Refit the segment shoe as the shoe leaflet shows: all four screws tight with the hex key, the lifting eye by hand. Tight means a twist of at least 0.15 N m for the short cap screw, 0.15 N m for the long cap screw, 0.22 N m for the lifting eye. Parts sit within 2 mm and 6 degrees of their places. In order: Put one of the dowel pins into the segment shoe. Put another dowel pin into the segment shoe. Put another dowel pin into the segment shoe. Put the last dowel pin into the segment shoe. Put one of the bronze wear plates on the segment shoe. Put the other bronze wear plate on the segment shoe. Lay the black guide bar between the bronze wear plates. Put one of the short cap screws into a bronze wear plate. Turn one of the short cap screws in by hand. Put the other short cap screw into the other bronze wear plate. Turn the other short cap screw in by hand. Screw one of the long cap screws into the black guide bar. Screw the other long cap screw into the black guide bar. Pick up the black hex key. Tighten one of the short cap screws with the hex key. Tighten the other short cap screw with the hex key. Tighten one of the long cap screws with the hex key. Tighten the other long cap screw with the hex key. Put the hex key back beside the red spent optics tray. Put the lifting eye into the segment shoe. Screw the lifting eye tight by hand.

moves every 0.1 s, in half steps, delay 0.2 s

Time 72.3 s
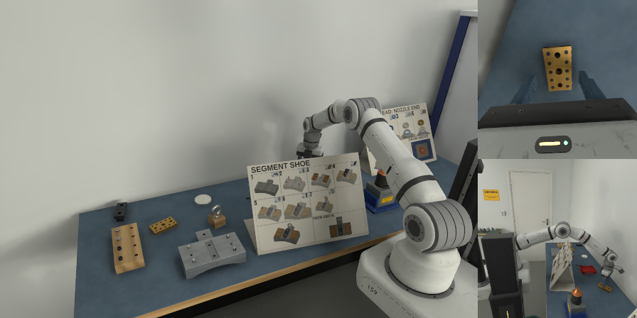C529 R580695571500600500588500453072e596592491

R500522498
R500512500
hold
hold
R500498500500500500460
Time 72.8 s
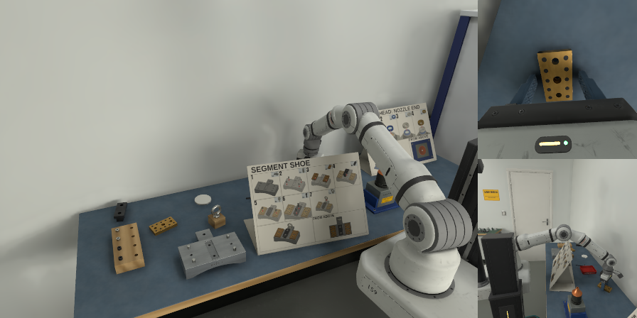C529 R580703571500600500588500453072e596597493

R500498500500500500460
R500500500500500500460
R500500500500500500460
R500500500500500500460
R500500500500500500490
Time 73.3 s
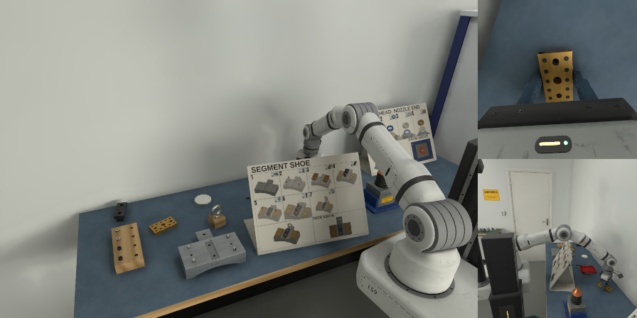C529 R580702571500600500588500453056e596597493

R500496500500500500490
R500482500500500500490
R500466500
R500460500
R500464498
R500476500
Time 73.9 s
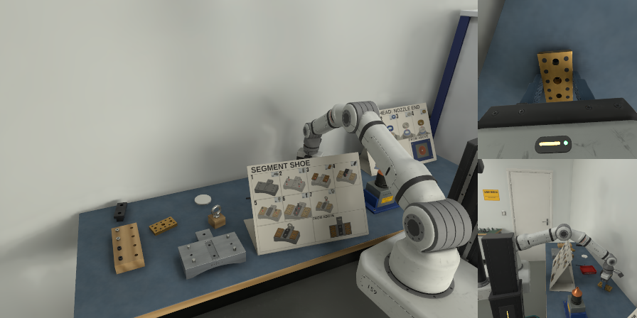C529 R580700572500600500588500453050e596595492

hold
hold
hold
R490486492
R479474483500496500500
